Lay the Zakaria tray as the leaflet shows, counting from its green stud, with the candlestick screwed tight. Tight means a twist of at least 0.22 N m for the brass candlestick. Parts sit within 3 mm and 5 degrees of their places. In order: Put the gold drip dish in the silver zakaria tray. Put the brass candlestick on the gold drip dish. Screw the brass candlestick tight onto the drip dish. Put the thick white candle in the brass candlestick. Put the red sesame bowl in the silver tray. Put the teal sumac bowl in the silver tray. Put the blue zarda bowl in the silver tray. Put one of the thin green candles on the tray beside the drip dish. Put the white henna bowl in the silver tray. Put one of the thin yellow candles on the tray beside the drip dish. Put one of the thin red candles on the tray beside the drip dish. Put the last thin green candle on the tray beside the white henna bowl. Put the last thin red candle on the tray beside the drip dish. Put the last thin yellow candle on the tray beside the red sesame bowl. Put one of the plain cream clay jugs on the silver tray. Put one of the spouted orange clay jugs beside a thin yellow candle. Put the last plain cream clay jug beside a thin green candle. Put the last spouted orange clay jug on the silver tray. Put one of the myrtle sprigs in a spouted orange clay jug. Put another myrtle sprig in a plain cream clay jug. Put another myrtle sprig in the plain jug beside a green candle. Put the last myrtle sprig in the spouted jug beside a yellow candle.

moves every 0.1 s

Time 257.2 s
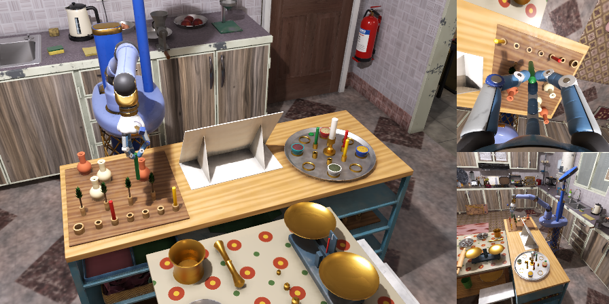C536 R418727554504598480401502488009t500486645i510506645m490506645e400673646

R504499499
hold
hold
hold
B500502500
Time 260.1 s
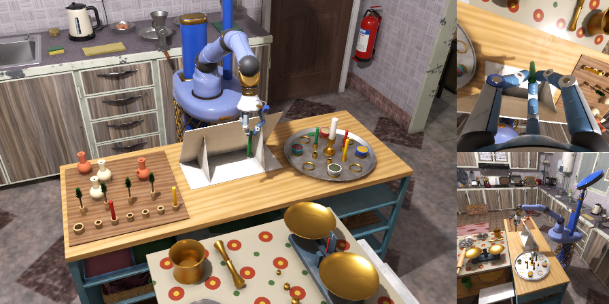C536 R521727589504598480401502488009t500486646i510506645m490506645e503674681

B501541500
B500536500
B499532500
R499499500 B500527500
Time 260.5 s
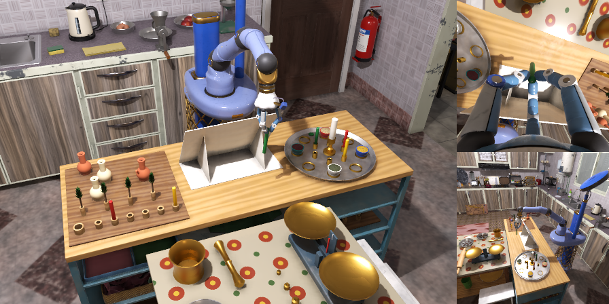C536 R537727594504598480401502488009t500486646i511506645m490506645e518674687

B500522500
B500518500
B500513500
B500507500
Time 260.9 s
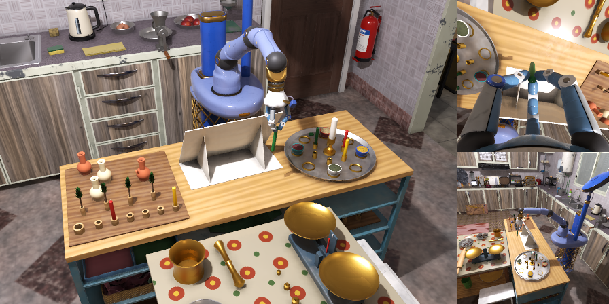C536 R544727597504598480401502488009t500486646i511506645m490506645e526674689

hold
hold
hold
hold
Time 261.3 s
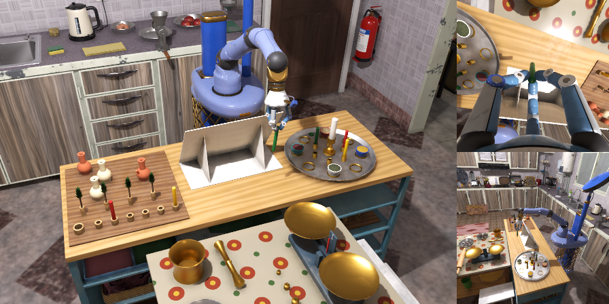C536 R545727597504598480401502488009t500486646i511506645m490506645e527674689

R506501503500499500500i492495496m507496497
R513503507500498500500
R522504512501497500500
R529505515501496500500
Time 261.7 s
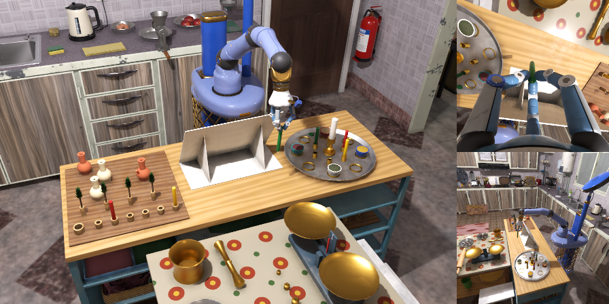C536 R550729600505598481401502486009t500486646i510506645m490506645e529673691

R536507518501496500500
R541509521501495500500
R543509522501494501500
R544510522501494501500
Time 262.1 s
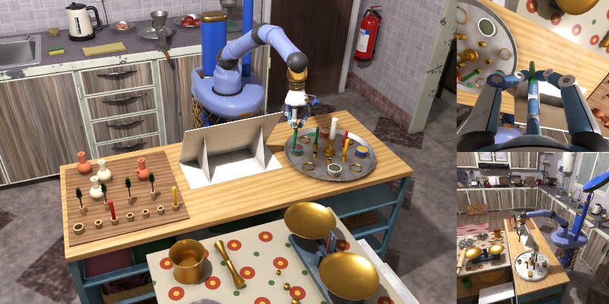C536 R567732608505598483402501478009t500486646i510506645m490506645e536673696

R542514521502494500500
R541519521502494499500
R539523520501495499500
R538525519501495500500
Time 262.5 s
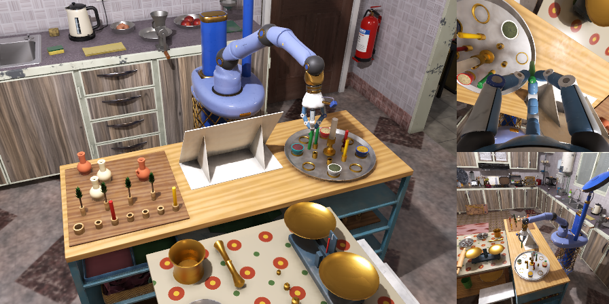C536 R585740617507599485405502470009t500486646i510506645m490506645e544676699

R537527519501494500500
R536527518501494500500m507495495
R534527517501494500500
R530527515501495499500
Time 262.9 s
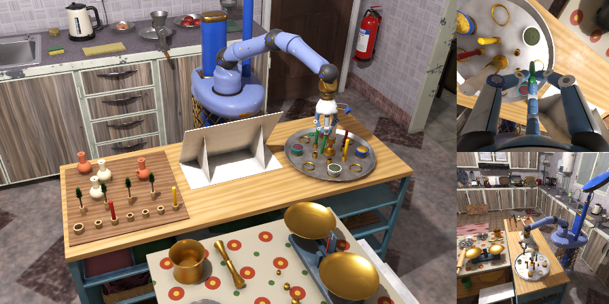C536 R601752625507599488408502462009t500486646i510506645m490505645e551682700

R520526510500497499500
R510522506
R504514502
R501507501
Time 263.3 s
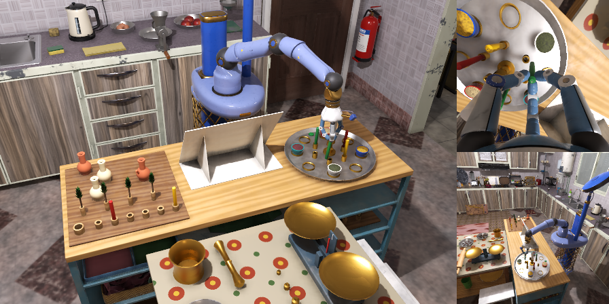C536 R607762628508599488409502459009t500486646i510506645m490505645e554686701

R500502500
hold
hold
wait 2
R500500501
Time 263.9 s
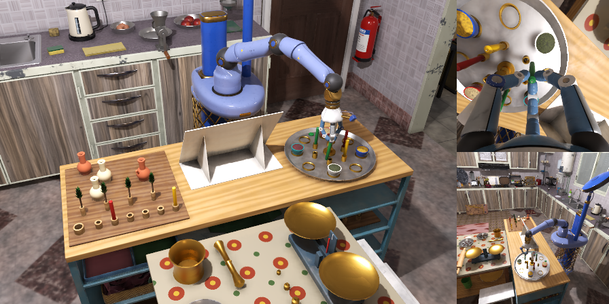C536 R607762628508599488409503459009t500486646i510506645m490505645e555686701

R502500503500499498500
R503500504500499497500t500507496m507497496
R503501504500500497500
R503501504500500497500
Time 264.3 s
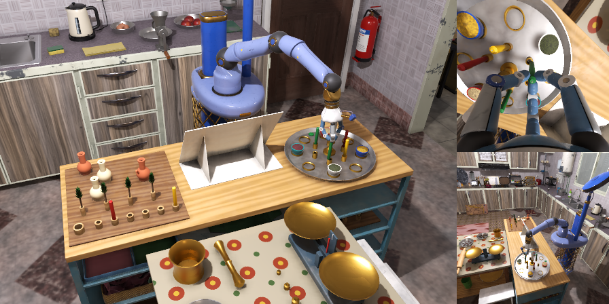C536 R609763630512599488409506459009t500486645i510506645m490506645e554684702

R503501504500500497500
R502501503
R501501502500500499500
R501502501
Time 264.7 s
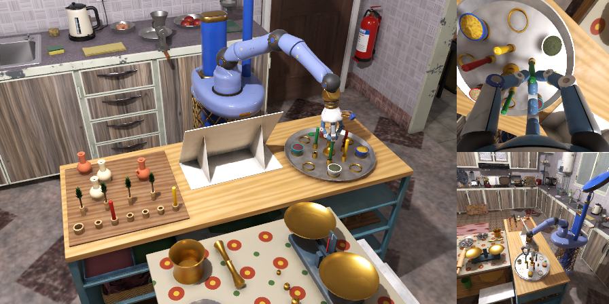C536 R610763631515598488409508459009t500486645i510506645m490506645e554683703

R500504500
R500505500
R500505500
R500505500
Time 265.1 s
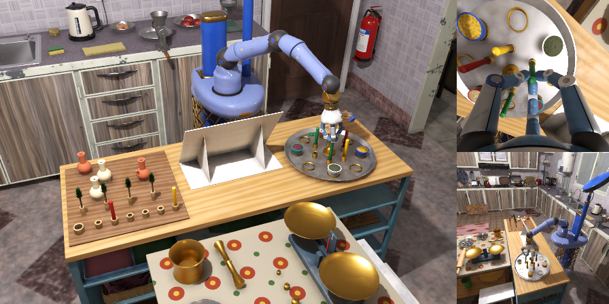C536 R610765631515598488409509459009t500486645i510506645m490506645e554683703

R499505500
R499505500
R500505500
R500505500
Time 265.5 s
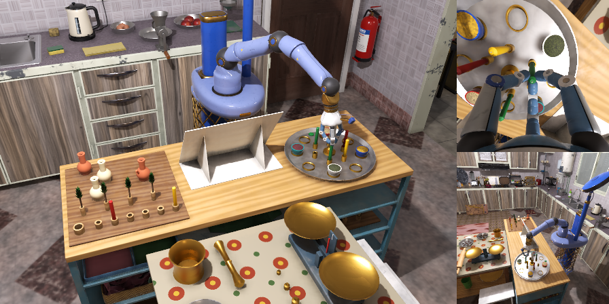C536 R610768631515598488409509459009t500486645i510506645m490506645e554684702

R500504500
R500504500
R500505500
R500505500
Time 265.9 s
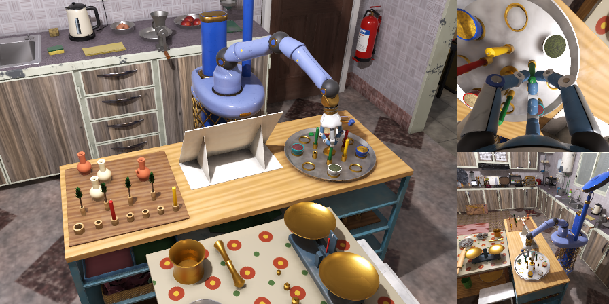C536 R610770631515598488409509459009t500486645i510506645m490506645e555685702

R500505500
R500505500
R500499500
hold
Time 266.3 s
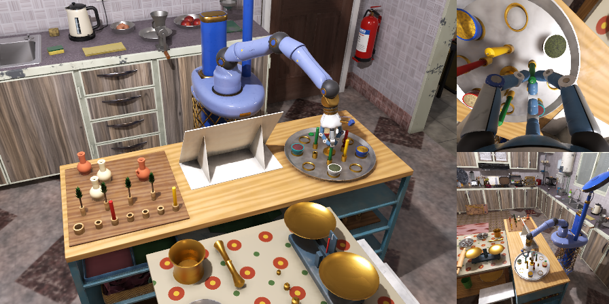C536 R610770631515598488409509459009t500486645i510506645m490506644e555685702

Rt500506498i492494495
hold
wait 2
Rt500504498i495497497m504498498
R500499500t500501500i499500500m501500500
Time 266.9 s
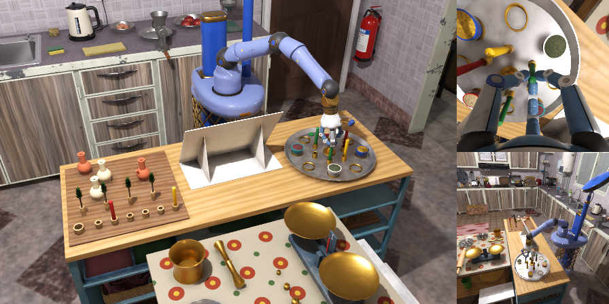C536 R610770631515598488409509459009t500486646i511506645m490506644e555685702

Rt500499500i501500500m499500500
R500498500t500498500i501500500m499501500
Rt500498500i502501500m498501500
R499497500t500497500i502501500m498501500
